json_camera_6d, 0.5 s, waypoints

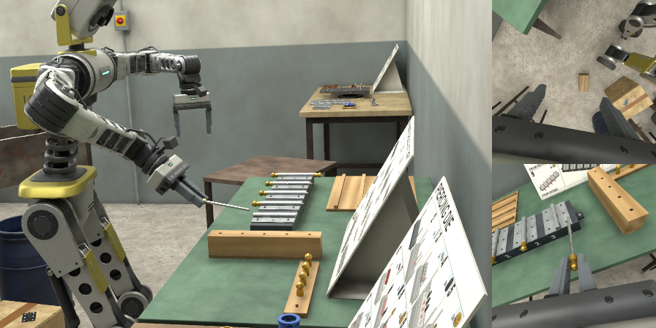R -108 85 1606, 78 62 -4, -31 32 -89, 13. L -166 -104 2157, 5 98 21, -96 10 -25, 88. Base. Camera 511, -5 -97 -22
{"right": {"position": [-0.108, 0.085, 1.606], "rotation": [0.542, -0.712, -0.446, -0.309, 0.325, -0.894], "gripper": 0.013}, "left": {"position": [-0.166, -0.104, 2.157], "rotation": [0.262, 0.195, -0.945, -0.964, 0.102, -0.246], "gripper": 0.088}, "base": [0.000, 0.000, 0.000]}

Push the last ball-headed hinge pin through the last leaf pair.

{"right": {"position": [-0.114, 0.119, 1.638], "rotation": [0.485, -0.824, -0.292, -0.197, 0.222, -0.955], "gripper": 0.000}, "left": {"position": [-0.167, -0.104, 2.157], "rotation": [0.262, 0.196, -0.945, -0.964, 0.102, -0.246], "gripper": 0.098}, "base": [0.000, 0.000, 0.000]}
